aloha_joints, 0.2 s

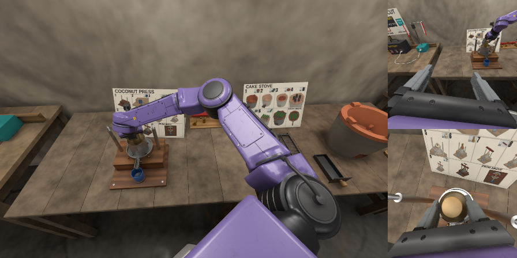R joints 101 19 59 76 55 66 64, 677 -123 211, 52 -12 -85, -25 -97 -1, 60. L joints 143 4 -72 137 -137 133 138, 346 429 397, 85 -42 -32, -51 -81 -29, 94. Torso joints 780. Base. Head -38 47. Camera 113 -49 775, 53 -42 -74, -62 -79 0
[2.502, 0.063, -1.255, 2.386, -2.383, 2.329, 2.409, 1.00, 1.763, 0.337, 1.022, 1.331, 0.965, 1.148, 1.119, 0.64, 0.780, 0.000, 0.000, 0.000, -0.665, 0.827]

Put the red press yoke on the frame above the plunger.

[2.503, 0.064, -1.257, 2.386, -2.385, 2.329, 2.408, 1.00, 1.878, 0.397, 1.025, 1.491, 0.986, 1.233, 1.102, 0.64, 0.780, 0.000, 0.000, 0.000, -0.663, 0.827]
